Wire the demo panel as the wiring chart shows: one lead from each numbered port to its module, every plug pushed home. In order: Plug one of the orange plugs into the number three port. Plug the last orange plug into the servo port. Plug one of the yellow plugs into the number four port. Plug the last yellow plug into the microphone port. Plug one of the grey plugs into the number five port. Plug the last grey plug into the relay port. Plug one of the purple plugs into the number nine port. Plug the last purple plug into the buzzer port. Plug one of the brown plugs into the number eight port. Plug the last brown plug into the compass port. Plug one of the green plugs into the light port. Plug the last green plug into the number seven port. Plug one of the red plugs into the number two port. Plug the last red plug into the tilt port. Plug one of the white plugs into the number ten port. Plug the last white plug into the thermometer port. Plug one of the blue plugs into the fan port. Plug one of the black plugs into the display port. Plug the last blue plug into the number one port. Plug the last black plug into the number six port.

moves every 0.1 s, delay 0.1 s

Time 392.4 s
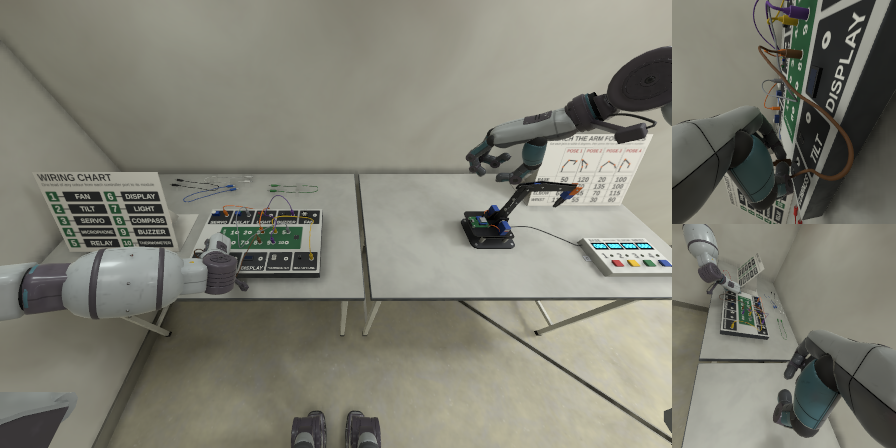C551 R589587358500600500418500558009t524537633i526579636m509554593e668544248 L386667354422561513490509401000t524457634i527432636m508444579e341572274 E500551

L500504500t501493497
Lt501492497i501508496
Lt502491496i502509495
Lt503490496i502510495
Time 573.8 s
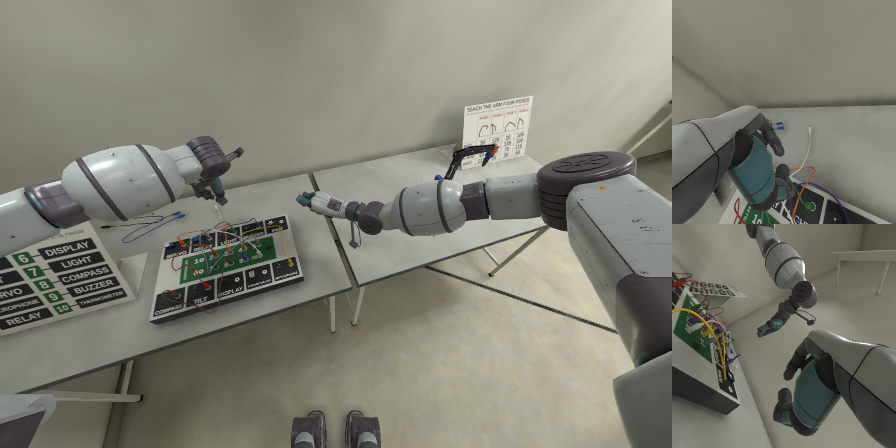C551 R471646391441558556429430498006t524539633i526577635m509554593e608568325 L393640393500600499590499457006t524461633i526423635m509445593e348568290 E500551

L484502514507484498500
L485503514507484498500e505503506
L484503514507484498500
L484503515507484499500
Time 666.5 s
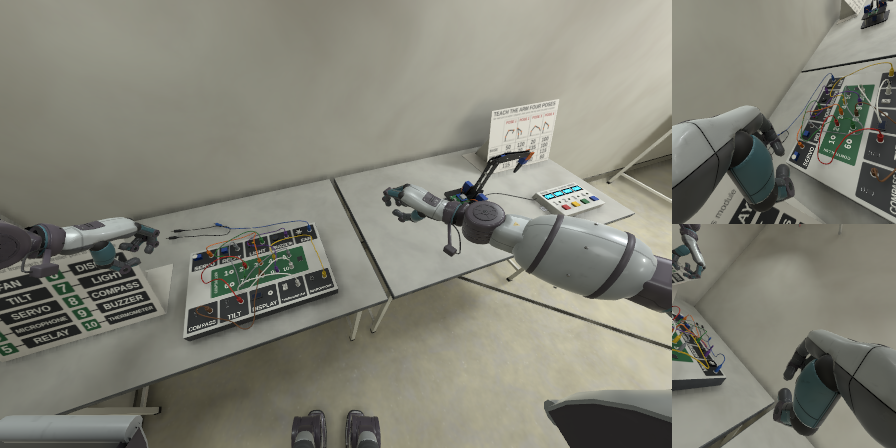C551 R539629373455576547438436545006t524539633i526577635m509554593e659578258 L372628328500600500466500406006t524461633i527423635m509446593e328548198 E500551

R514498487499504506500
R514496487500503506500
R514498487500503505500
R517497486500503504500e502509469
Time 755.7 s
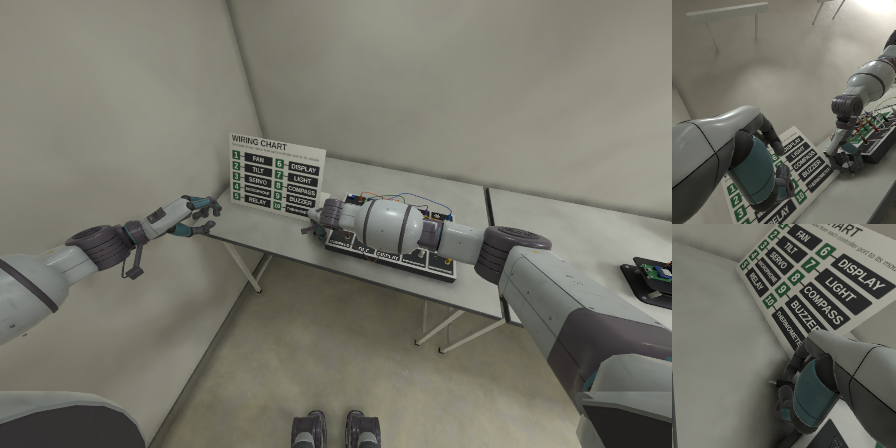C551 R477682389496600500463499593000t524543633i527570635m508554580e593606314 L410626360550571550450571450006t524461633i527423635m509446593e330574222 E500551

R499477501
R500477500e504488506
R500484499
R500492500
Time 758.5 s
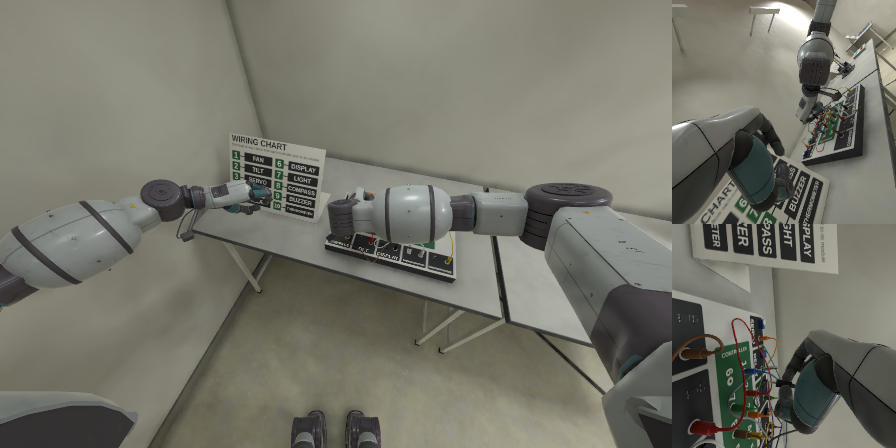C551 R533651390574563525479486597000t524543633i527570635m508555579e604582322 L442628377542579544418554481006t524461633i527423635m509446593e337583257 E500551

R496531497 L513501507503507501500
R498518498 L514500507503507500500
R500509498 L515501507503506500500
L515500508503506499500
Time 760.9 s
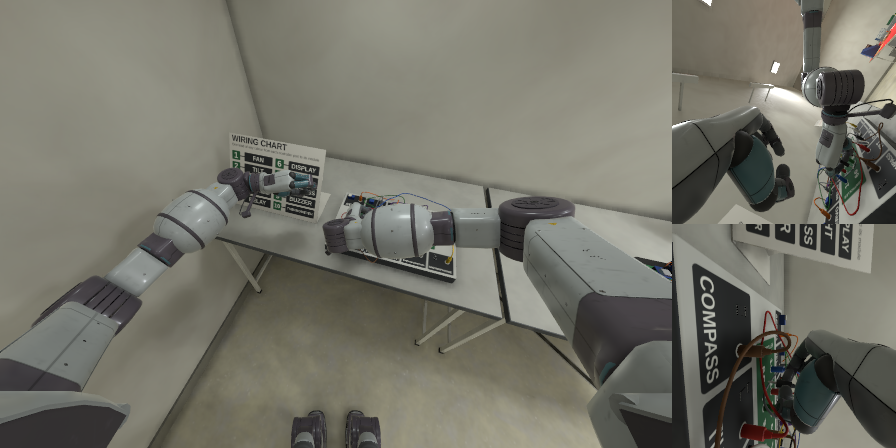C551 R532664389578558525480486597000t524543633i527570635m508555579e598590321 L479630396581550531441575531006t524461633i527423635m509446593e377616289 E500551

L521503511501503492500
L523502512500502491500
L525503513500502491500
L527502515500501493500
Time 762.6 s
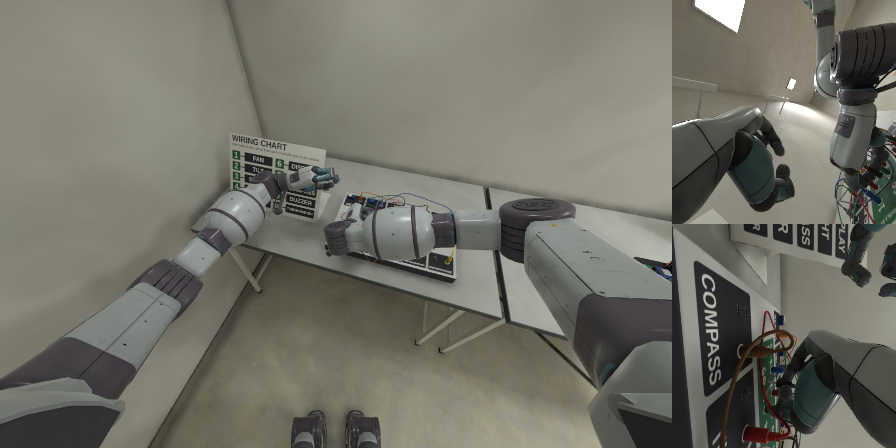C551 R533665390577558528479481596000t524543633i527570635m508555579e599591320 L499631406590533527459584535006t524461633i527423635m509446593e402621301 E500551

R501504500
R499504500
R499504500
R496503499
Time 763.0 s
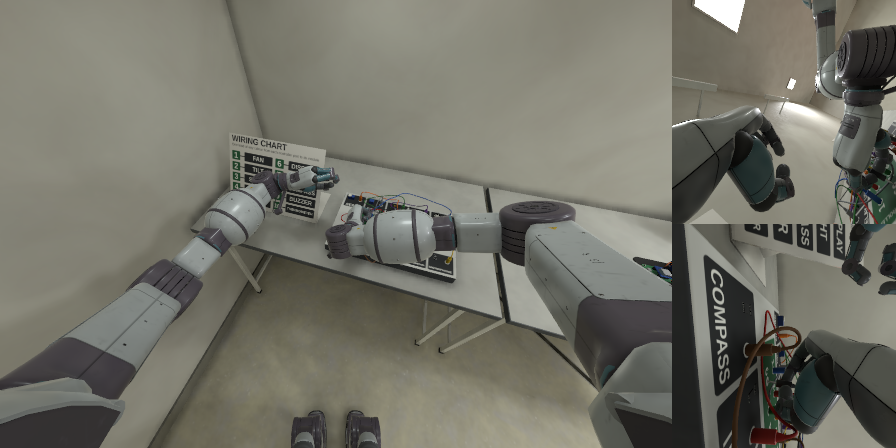C551 R533667390576558530478479595000t524543633i527570635m508555579e599592320 L499630406590533527459584535006t524461633i527423635m509446593e402621301 E500551

R495503499e494500503
R495503499
R496502499
hold
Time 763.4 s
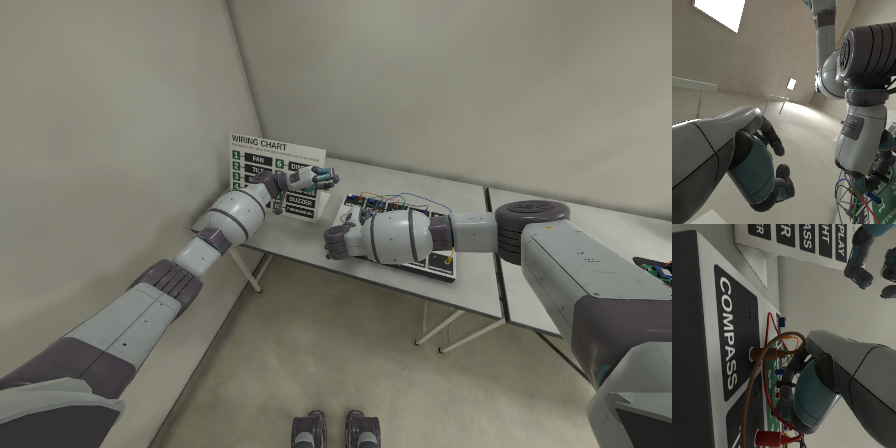C551 R531668390576558530478479595000t524544633i527570635m508555579e598592321 L499630406590533527459584535006t524461633i527423635m509446593e402621301 E500551

R497501499
hold
hold
hold
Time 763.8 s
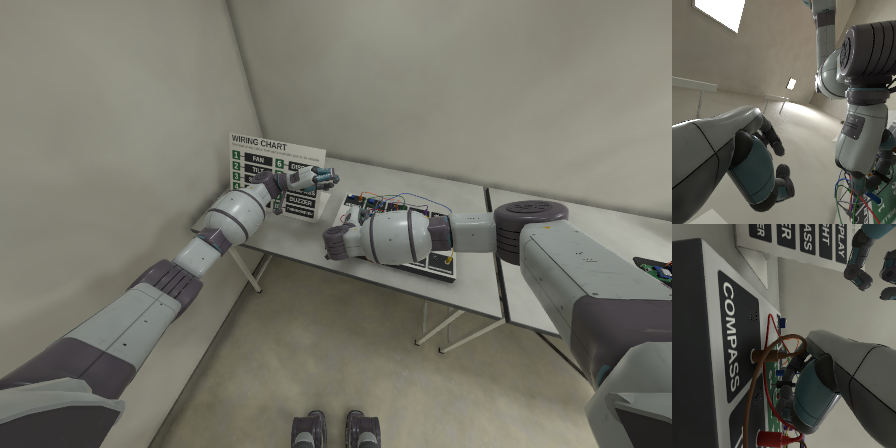C551 R531668390576558530478479595000t524544633i527570635m508555579e597592321 L499631406590533527459584535006t524461633i527423635m509446593e402621301 E500551

R498503499t502515493i503485492
R498505499501500501500t503517491i504483490
R498506499t503518491i504482490
R499507499
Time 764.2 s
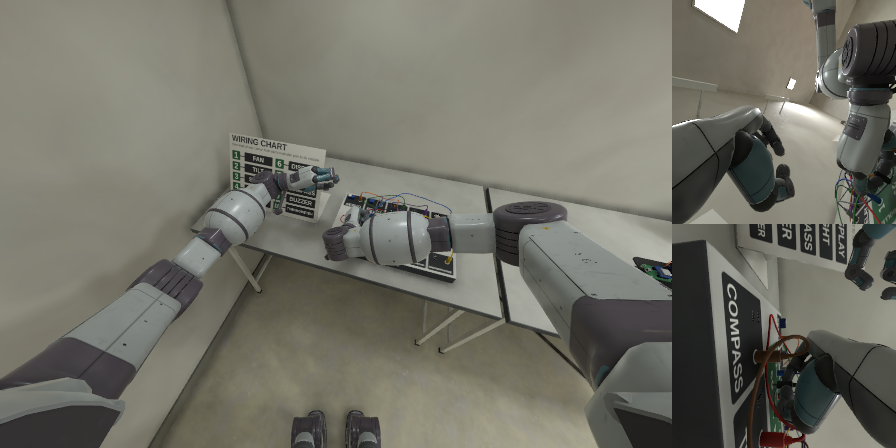C551 R531669390576558531479478595000t523544632i527570635m508555579e597593320 L499631406590533527459584535006t524461633i527423635m509446593e402621301 E500551

R499507499
R499508499
R500509499
R500509500
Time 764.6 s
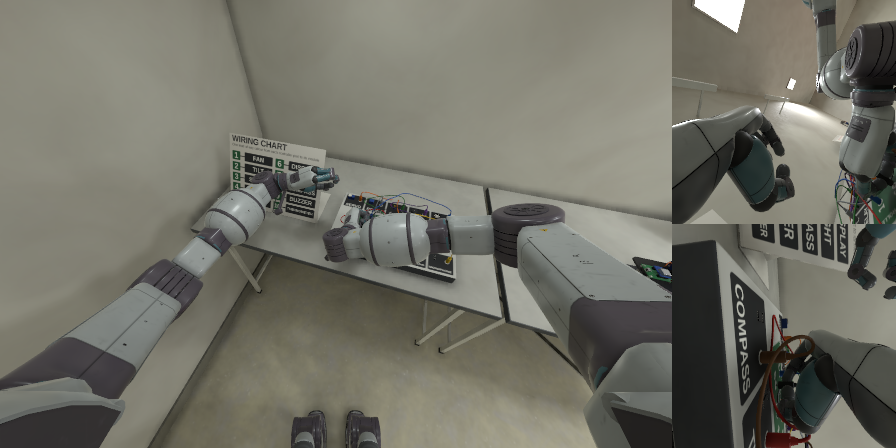C551 R530670390575558531479477595000t520545632i527569635m508555579e597594320 L499631406590533527459584535006t524461633i527423635m509446593e402621302 E500551

R500508500
hold
R500506499
hold
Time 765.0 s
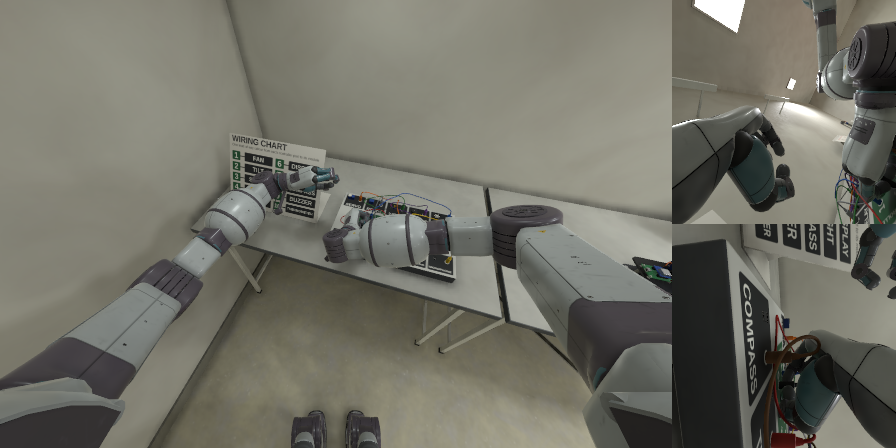C551 R530671390575558531479477595000t520545632i527569635m508555579e596595320 L499630406590533527459584535006t524461633i527423635m509446593e402621302 E500551

R500503499
R499500499
R499499499
hold
L500499500
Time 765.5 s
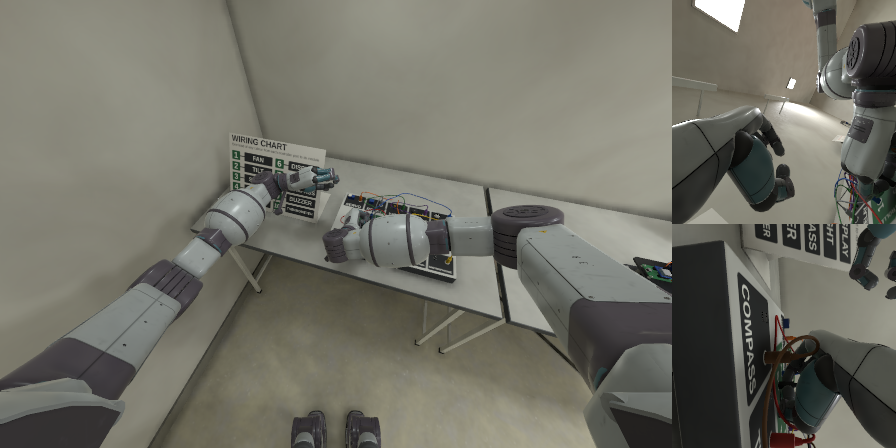C551 R530671389575558531479477595000t521545632i527569635m508555579e597595319 L499631406590533527459584535006t524461633i527423635m509446593e402621301 E500551

hold
hold
hold
Rt505512494i503488493m500500503
Rt504503498i501499497m500498508
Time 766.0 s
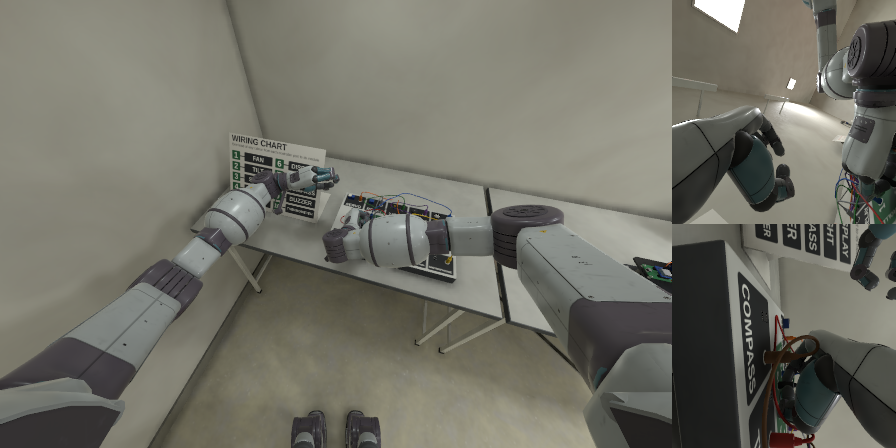C551 R530671389575558531478477595000t521545632i527569635m508555579e597595319 L499630406590533527459584535006t524461633i527423635m509446593e402621301 E500551

Rt503496501i499506500m500499509
Rt502495501i498507500m500500508
Rt502495501i498506500m500501507
Rt501496501i499503500
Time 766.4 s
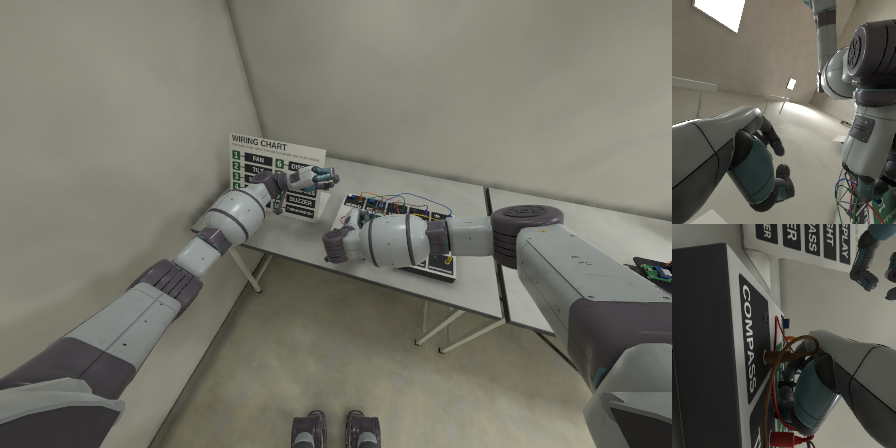C551 R530671389575558531478478595004t524541633i527576635m508554589e597595320 L499630406590533527459584535006t524461633i527423635m509446593e402621301 E500551

Rm500500503
R499500499i500499500
R494495497
R488487495m500500501e494495506
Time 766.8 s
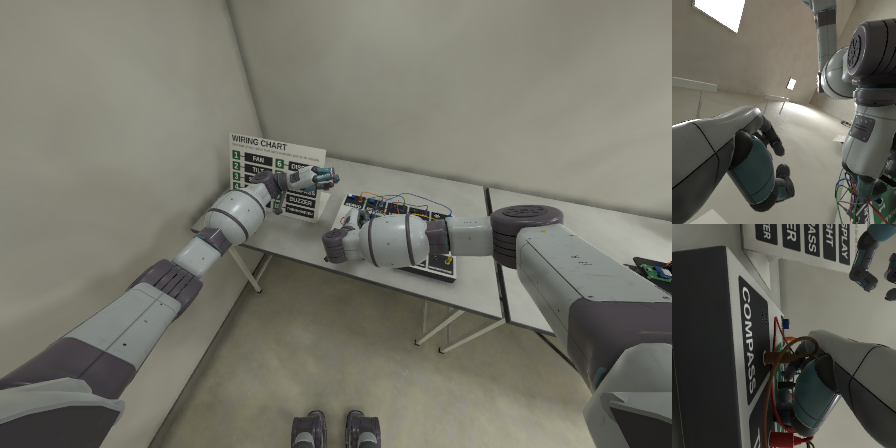C551 R530670389575558531478478595007t524538634i526577635m508554593e596595320 L499630406590533527459584535006t524461633i527423635m509446593e402621301 E500551

R484475495t500501499e494489508
R486465495499500500500e498485508
R492454497498497502500e510478506
R500450496497495504500t500501500e524472502
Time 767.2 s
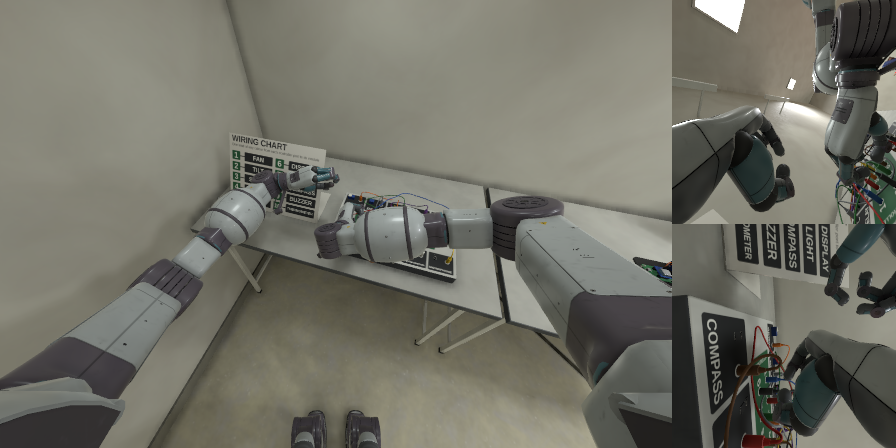C551 R524659387575558531478478595006t524538633i526577635m508554593e595591322 L499630406591533527459584535006t524461633i527423635m509446593e402621301 E500551

R513453495496492507500e542469493
R524461492494489509500e555468482
R531473489493488510500e562471473
R531480488493488509500e558474469
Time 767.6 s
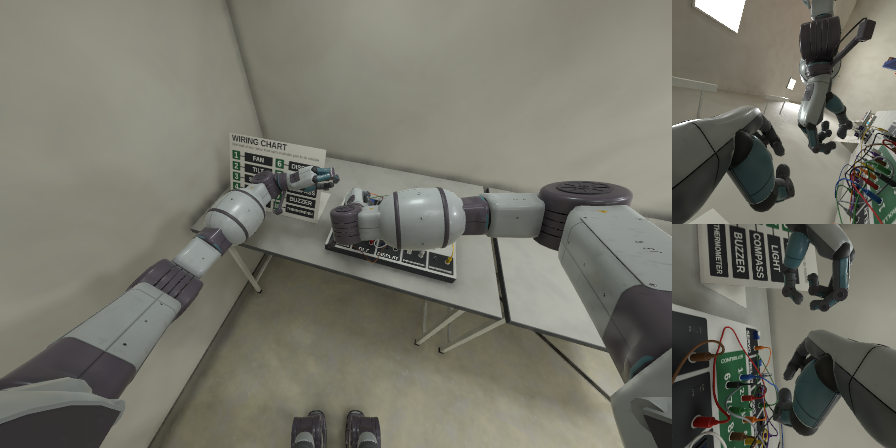C551 R530642384564567536467481593006t525539633i526577635m508554593e610579320 L499631406591533527459584535006t524461633i527423635m509446593e402621301 E500551

R520490491495492506500e537484477
R508496497498497503500e516493490
hold
hold
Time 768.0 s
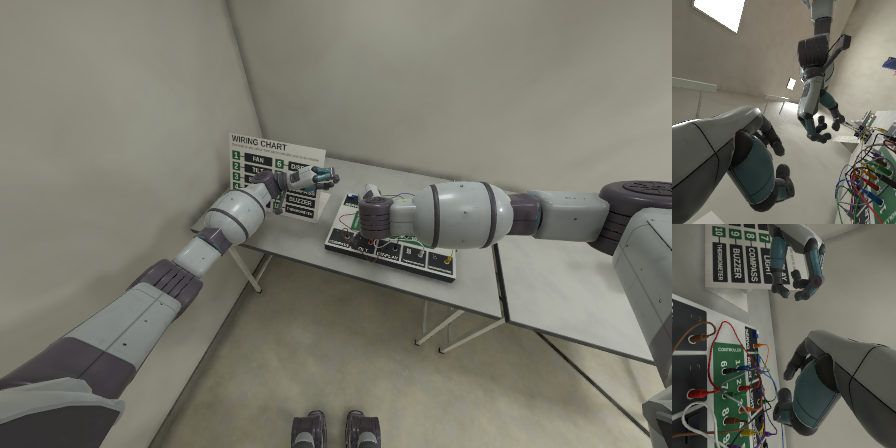C551 R536638382556574538460484590006t525539633i526577635m508554593e626571311 L499630406590533527459584535006t524461633i527423635m509446593e402621301 E500551

hold
hold
R513497495497495504500t500496500i500504500
R525492491493490508500t500493500i499507500
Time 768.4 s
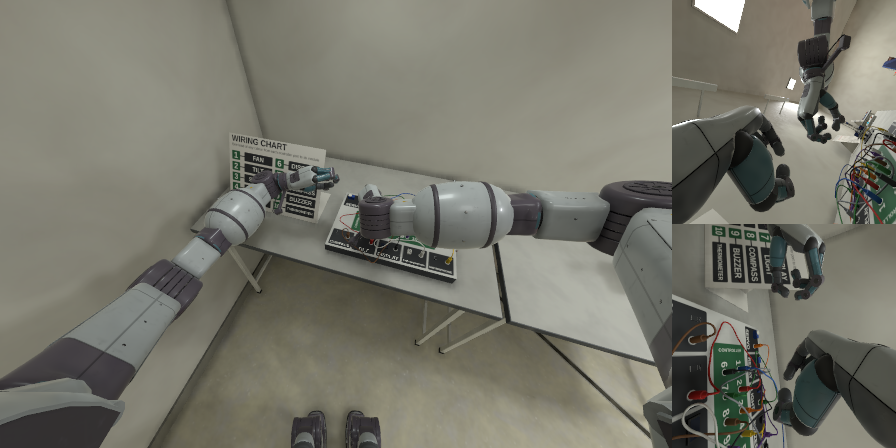C551 R536638381555574538460484590006t525539633i526577635m508554593e626571311 L499630406591533527459584535006t524461633i527423635m509446593e402621301 E500551

R533489488491488510500t500490502i499510500m500500499
R532491487491488511500t500489501i499511500e546472454
R531493488490488511500t499489503i498511503
R530492489489488510500t496489509i497510509
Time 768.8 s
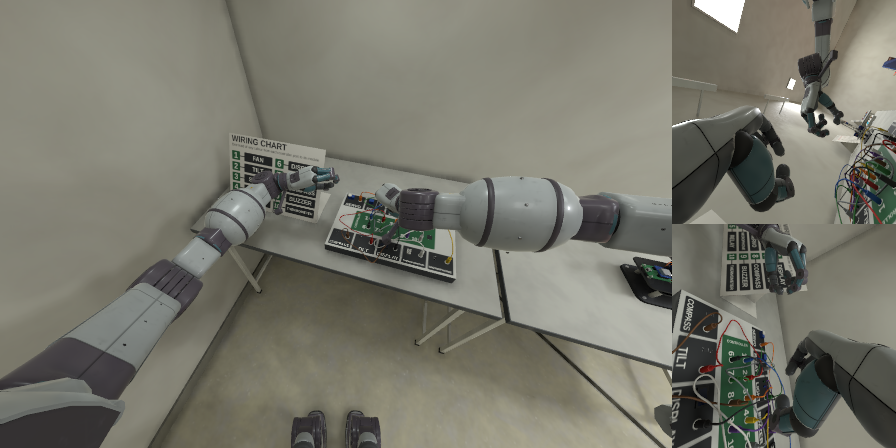C551 R547635377539584536447488584024t524527634i525589635m508554593e643563296 L499630406590533527459584535006t524461633i527423635m509446593e402621301 E500551

R530494488488488510500t495490513i497507512
R531494488488488510500t498491514i498510515
R532493488488489510500t501493510
R533493488488489510500t503496505
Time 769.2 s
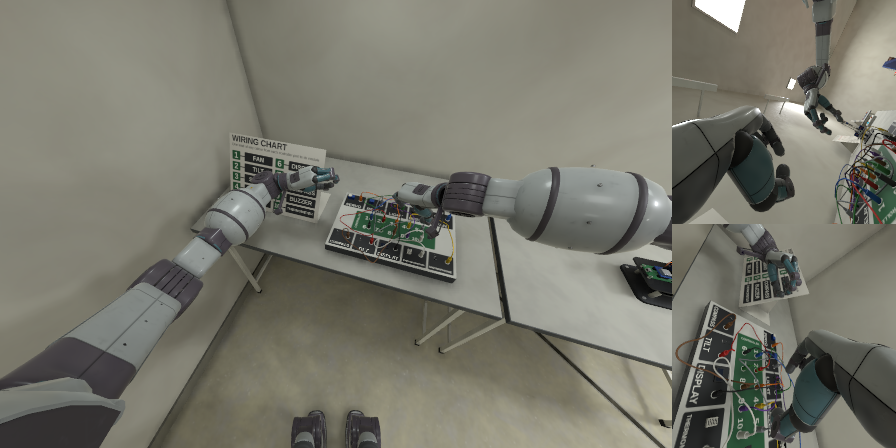C551 R559633372523593527434494575045t520514650i521604652m508554593e656554278 L499631406591533527459584535006t524461633i527423635m509446593e402621301 E500551

R533494488487490510500t503498502e516478468
R533493488487490509500
R535493487488490508500t501499500
R538493485488491508500t498499500e510497471
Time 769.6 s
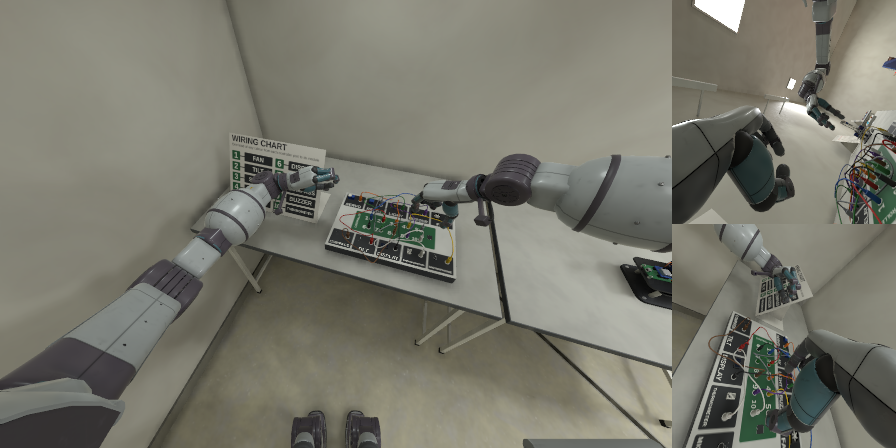C551 R572631366509599514425498566048t524511653i521605655m508554593e663545265 L499631406590533527459584535006t524461633i527423635m509446593e402621301 E500551

R539493485489493507500e508500474
R537493485492495505500t498500500e507500475
R529494488495497503500
R516497493497498501500
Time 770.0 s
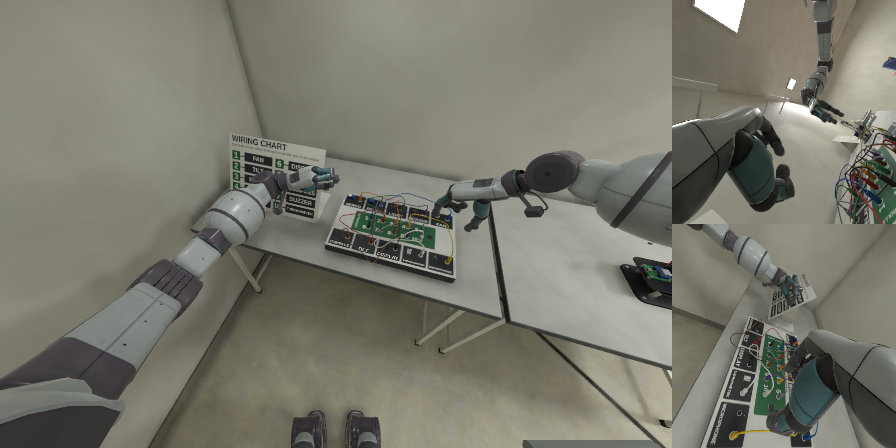C551 R586628359500600502419499559049t522510653i521605655m508554593e666544253 L499630406590533527459584535006t524461633i527423635m509446593e402621301 E500551

R506499497
hold
hold
hold
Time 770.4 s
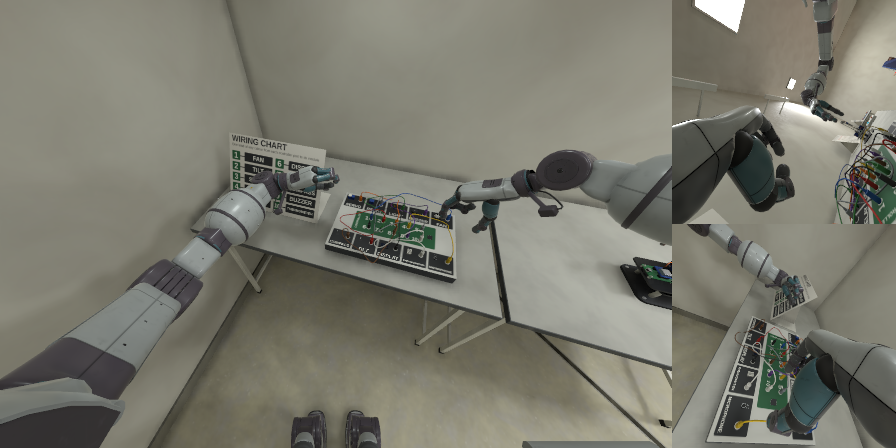C551 R589627358500600500418500558049t521510653i521605655m508554593e667544250 L499631406590533527459584535006t524461633i527423635m509446593e402621301 E500551

hold
hold
hold
R508500485504504501500 L487499493499500505500t500502500i499498500
R516500471507508501500 L474498486498501511500t500505500i499495500
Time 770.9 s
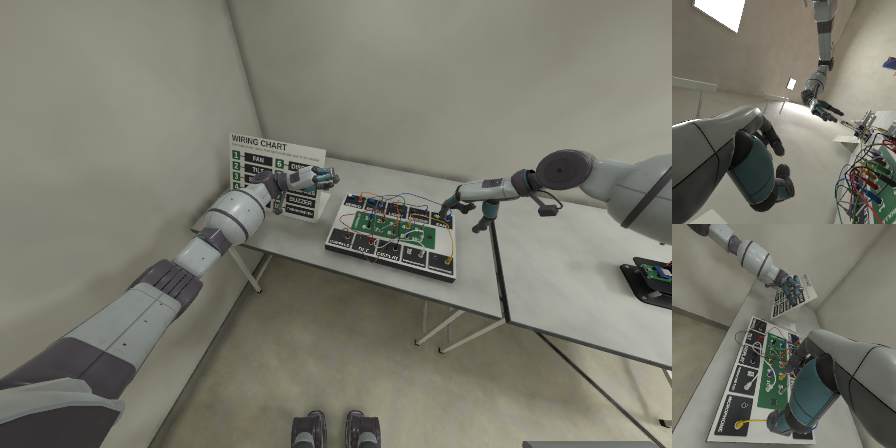C551 R589627358500600500418500558049t521510653i521605655m508554593e667544250 L499630406590533527459584535006t524461633i527423635m509446593e402621301 E500551

R520499463510510502500 L468495482498501514500t500509502i499492500
R517498465510509502500 L472495482498501514500t500511502i499490500
R516501470509509503500 L475498486497500513500t500510500i498489500
R515502476509510503500 L477500489496499513500t499511505i498489506
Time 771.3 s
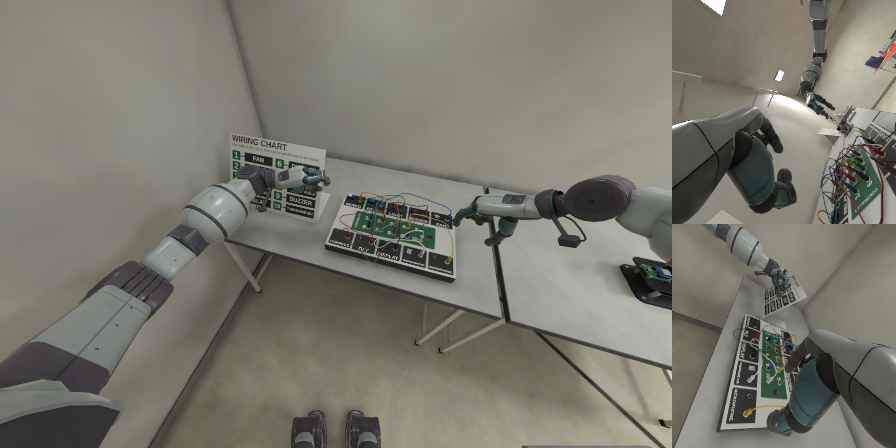C551 R596627347498599512426490567049t521510653i521605655m508554593e670543230 L488630400584549525445577533019t524469635i525414635m509446593e387616298 E500551

R514502478509510503500 L479500490496499513500t498511511i497490512
R513500477509509504500 L480498490496499513500t497511515i497490516
R512499476509509504500e495496457 L481496489496499512500t499508513i499495512
R513500476509510504500e493500457 L481497489496498512500
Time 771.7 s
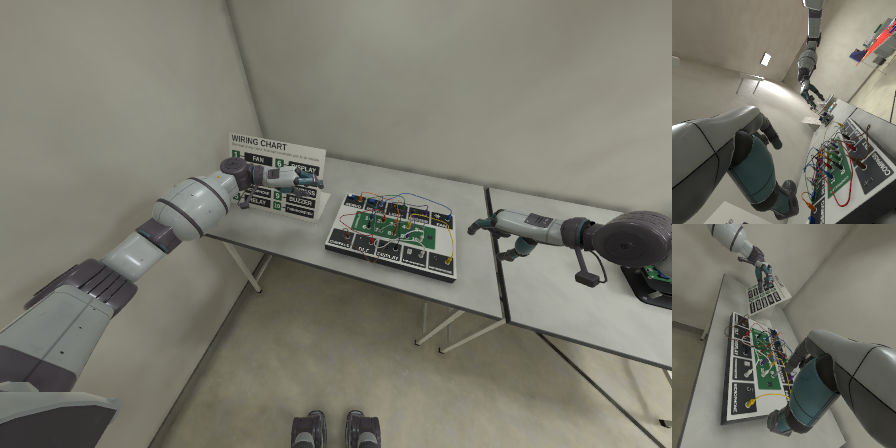C551 R601627337496597525436478574049t521510653i521605655m508554593e670540210 L479630395572565524431567528041t522484646i522399648m509446593e374607293 E500551

R512500477510509505500 L482499490496498512500t502501503i500498502
R512500478510509505500 L482498491496498512500t501500500
R512502478509509505500 L483499491495497512500t500502500
R511501478509509506500 L483498491495496511500t499502500
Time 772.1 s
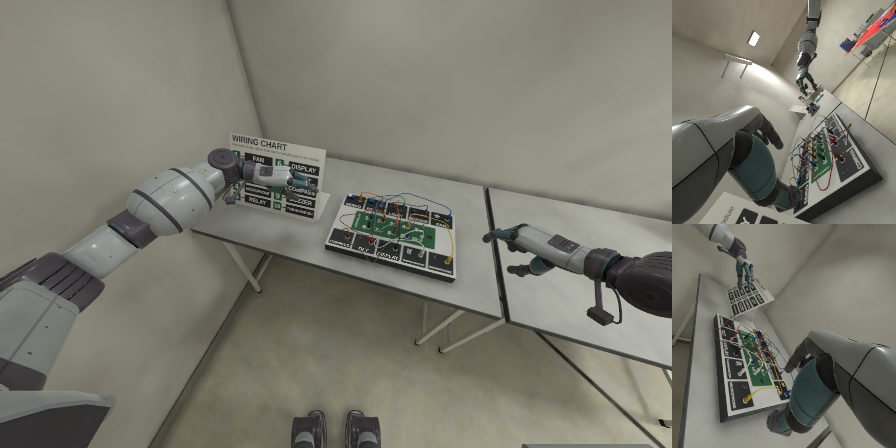C551 R606627328494592538448464578049t521510653i521605655m508554593e666541191 L471631391560577522420555522046t523487653i521395655m509446593e364598292 E500551

R512501476509508506500 L483498491495496510500
R512501476509508507500 L483498491496496510500
R512501476508508507500 L484498491496495510500
R512501476508508507500 L484499492495495510500
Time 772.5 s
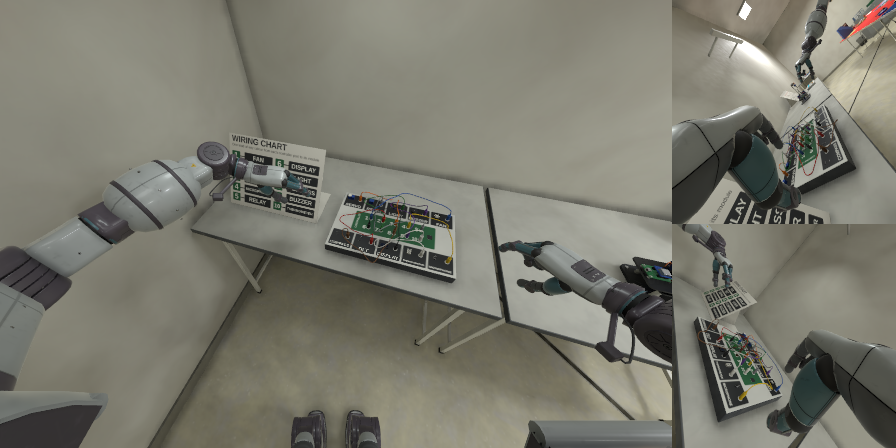C551 R611627320491586551462450578049t521510653i521605655m508554593e658551171 L463630387546587520411544514048t522489653i521395655m509446593e357589290 E500551

R514501475509508507500 L484499492495495509500
R515501473509508507500 L484498492495494509500
R517501470508508507500 L483499491495493509500
R518501467508507507500 L483499491495493508500
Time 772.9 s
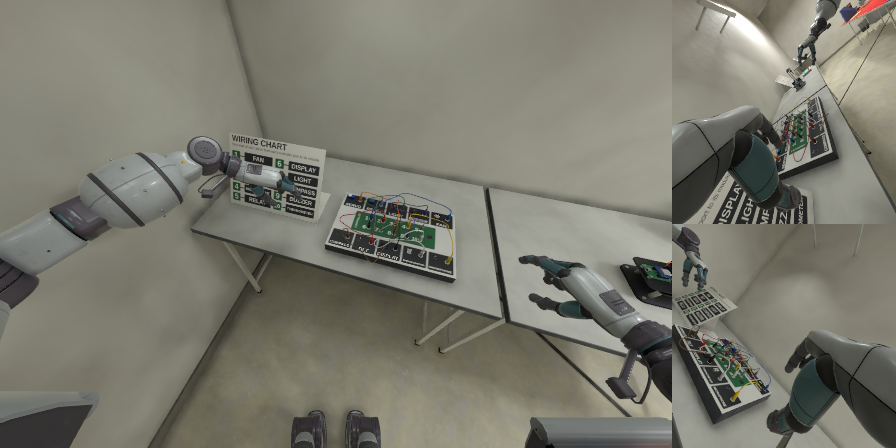C551 R616626310489578562476437574049t521510653i521605655m508554593e647555154 L456630384532593517405532504049t522489653i521395655m509446593e352582287 E500551

R518500467506505506500 L483499491495493507500
R516501470504503504500 L484498491495493507500
R511501481 L483499492496493507500
R506501491 L483499492496492506500
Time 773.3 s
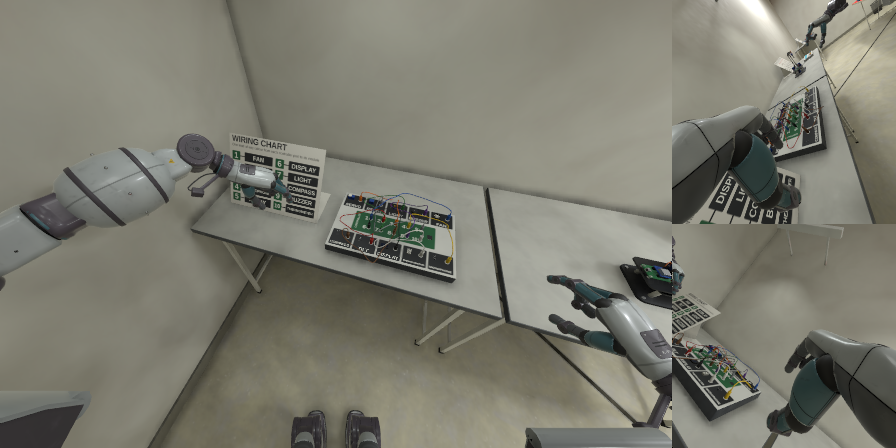C551 R623626297488571569488429570049t521510653i521605655m508554593e641547145 L449630380520597513403521492049t522489653i521395655m509446593e347576284 E500551

L483499492496491506500
L483499490496491505500
R500500500 L482499490496491505500
L481498490496491504500
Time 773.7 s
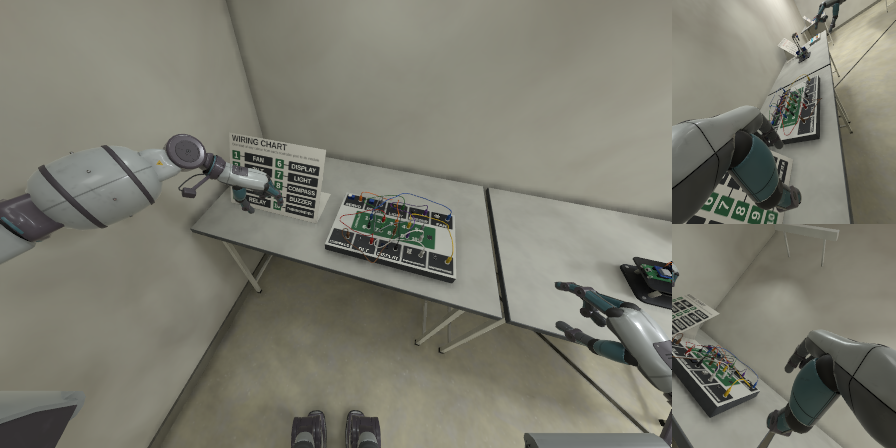C551 R624626294488571570488429570049t521510653i521605655m508554593e641544144 L441630376511599509403512479049t522489653i521395655m509446593e343571279 E500551

L481498490496491504500
L480499490497491504500
L480499489497491503500
L479499488497490502500
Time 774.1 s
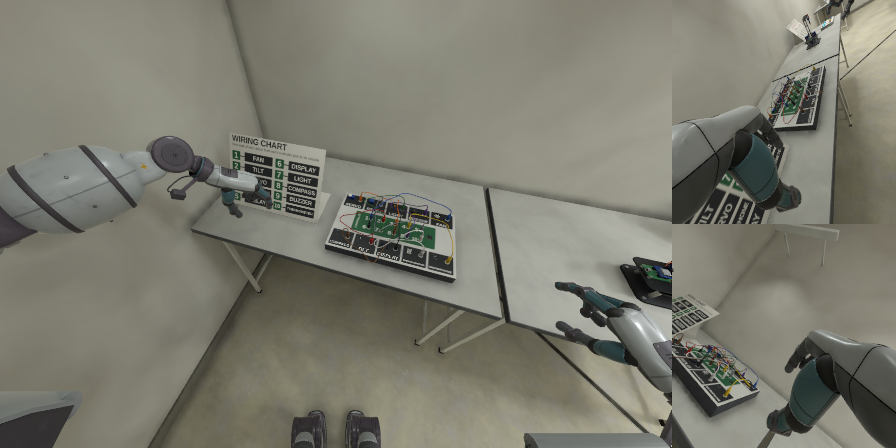C551 R624626294488571570488429570049t521510653i521605655m508554593e641544144 L433629372504600505406505466049t522489653i521395655m509446593e339566273 E500551

L477499488497490502500
L475498487498490502500
L472498486498490501500
L471498484498490500500
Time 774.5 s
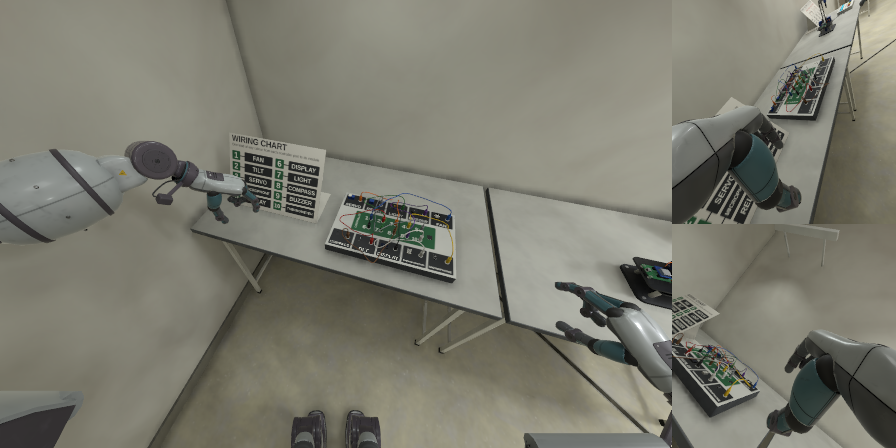C551 R624626294488571570488429570049t521510653i521605655m508554593e641544144 L423629367500600502412501453049t522489653i521395655m509446593e334562265 E500551

L470498484499493500500
L471498484500496500500
L480498489500498500500
L490499495
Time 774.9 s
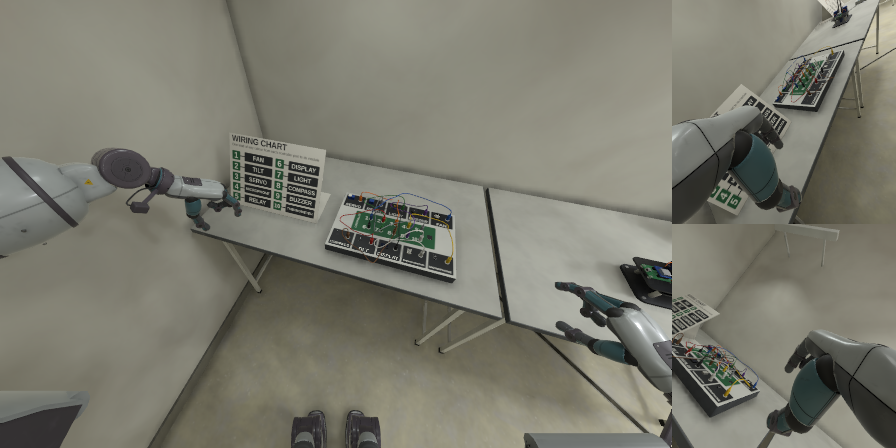C551 R624626294488571570488429570049t521510653i521605655m508554593e641544145 L411628360500600500417501444049t522489653i521395655m509446593e329556253 E500551

hold
hold
hold
hold
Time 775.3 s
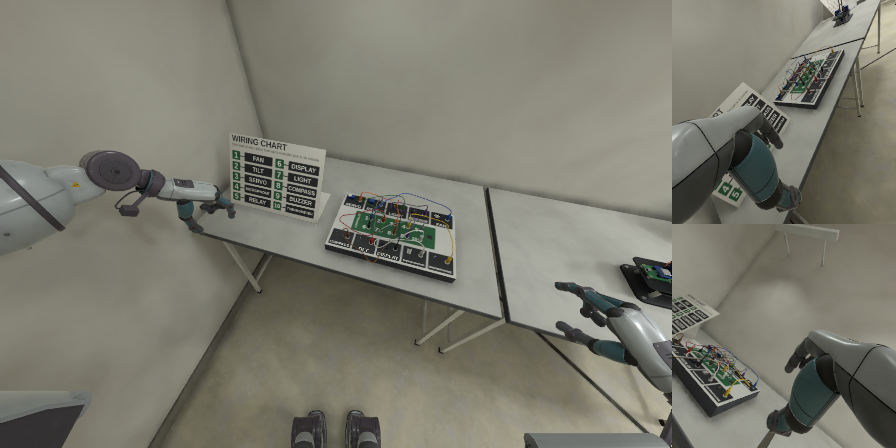C551 R624626294488571570488429570049t521510653i521605655m508554593e641544144 L409628359500600500418500443049t522489653i521395655m509446593e329554251 E500551

hold
hold
hold
hold
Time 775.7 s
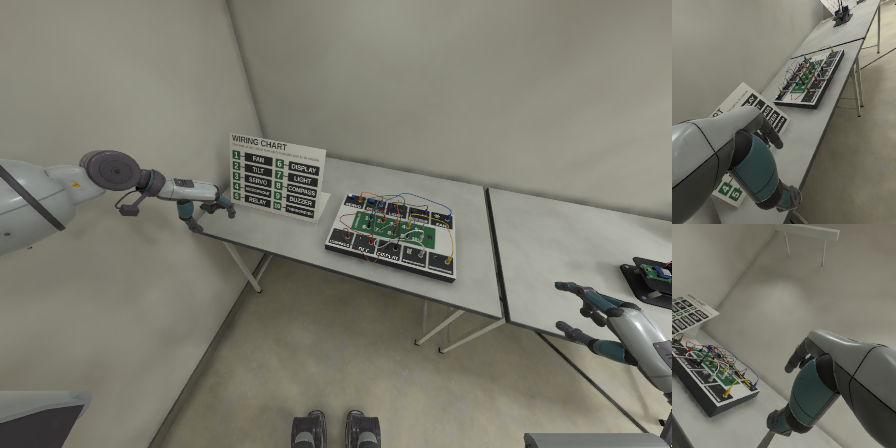C551 R624626294488571570488429570049t521510653i521605655m508554593e641544145 L409628359500600500418500443049t522489653i521395655m509446593e329554251 E500551

hold
hold
hold
hold
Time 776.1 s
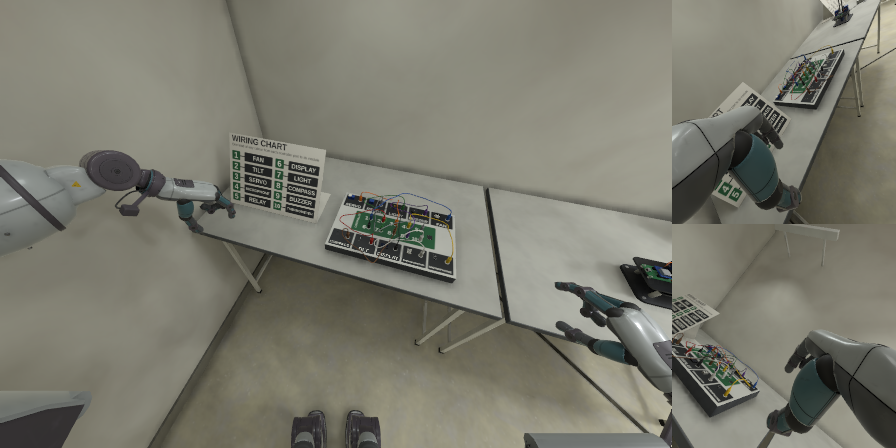C551 R624626294488571570488429570049t521510653i521605655m508554593e641544144 L409628359500600500418500443049t522489653i521395655m509446593e329554251 E500551

hold
hold
hold
hold
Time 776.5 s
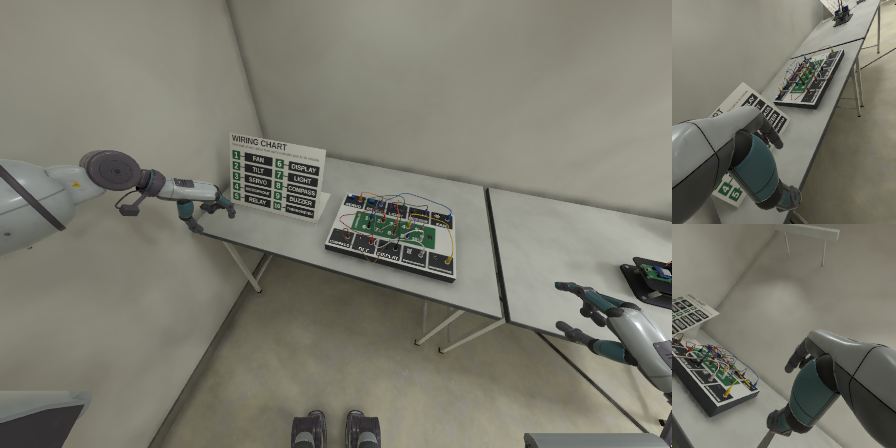C551 R624626294488571570488429570049t521510653i521605655m508554593e641544144 L409628359500600500418500443049t522489653i521395655m509446593e329554251 E500551

done
